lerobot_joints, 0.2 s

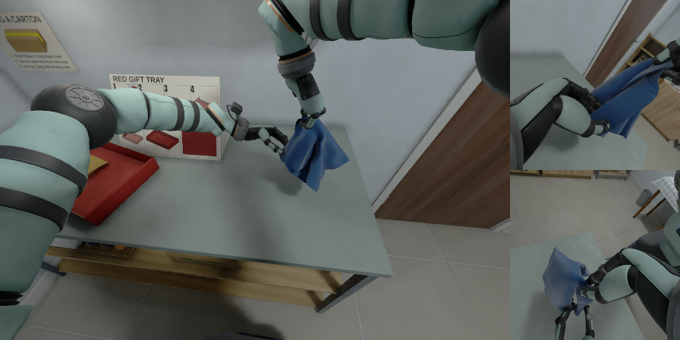R joints 137 20 -124 53 -79 120 -25, 570 -45 1066, 42 -1 -91, -79 -50 -36, 0, tips 16 27 105, 17 41 105, 2 38 105. L joints 108 40 -122 64 15 59 140, 587 -3 965, -58 -75 -31, -81 54 23, 19, tips 13 -24 105, 18 -55 106, 4 -56 105. Torso joints 195. Base. Head 8 36. Camera 179 13 1314, 67 11 -73, 14 -99 -3
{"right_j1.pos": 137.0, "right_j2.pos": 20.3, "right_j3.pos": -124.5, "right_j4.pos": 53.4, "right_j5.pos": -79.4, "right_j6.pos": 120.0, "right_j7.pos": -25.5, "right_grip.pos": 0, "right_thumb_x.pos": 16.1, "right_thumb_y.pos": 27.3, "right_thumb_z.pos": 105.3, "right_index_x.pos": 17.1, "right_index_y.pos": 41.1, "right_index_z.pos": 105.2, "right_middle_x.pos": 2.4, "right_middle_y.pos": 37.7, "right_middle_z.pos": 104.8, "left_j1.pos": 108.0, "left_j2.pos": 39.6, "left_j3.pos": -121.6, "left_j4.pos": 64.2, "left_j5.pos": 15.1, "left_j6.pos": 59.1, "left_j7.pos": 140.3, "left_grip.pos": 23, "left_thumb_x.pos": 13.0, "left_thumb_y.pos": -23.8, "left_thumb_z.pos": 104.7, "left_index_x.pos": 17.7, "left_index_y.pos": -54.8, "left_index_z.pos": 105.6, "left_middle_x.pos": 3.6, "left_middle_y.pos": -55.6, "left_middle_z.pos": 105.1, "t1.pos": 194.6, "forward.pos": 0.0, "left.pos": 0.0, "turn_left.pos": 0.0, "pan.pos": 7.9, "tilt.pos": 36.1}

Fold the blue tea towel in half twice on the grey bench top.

{"right_j1.pos": 137.0, "right_j2.pos": 20.2, "right_j3.pos": -124.5, "right_j4.pos": 53.3, "right_j5.pos": -79.4, "right_j6.pos": 120.0, "right_j7.pos": -25.5, "right_grip.pos": 0, "right_thumb_x.pos": 14.4, "right_thumb_y.pos": 50.3, "right_thumb_z.pos": 96.4, "right_index_x.pos": 16.0, "right_index_y.pos": 26.8, "right_index_z.pos": 98.4, "right_middle_x.pos": 3.9, "right_middle_y.pos": 32.1, "right_middle_z.pos": 101.8, "left_j1.pos": 108.0, "left_j2.pos": 39.6, "left_j3.pos": -121.6, "left_j4.pos": 64.1, "left_j5.pos": 15.0, "left_j6.pos": 59.2, "left_j7.pos": 140.4, "left_grip.pos": 13, "left_thumb_x.pos": 13.0, "left_thumb_y.pos": -28.7, "left_thumb_z.pos": 104.7, "left_index_x.pos": 17.7, "left_index_y.pos": -48.9, "left_index_z.pos": 105.5, "left_middle_x.pos": 3.6, "left_middle_y.pos": -50.7, "left_middle_z.pos": 105.1, "t1.pos": 194.6, "forward.pos": 0.0, "left.pos": -0.1, "turn_left.pos": 0.0, "pan.pos": 7.9, "tilt.pos": 36.1}
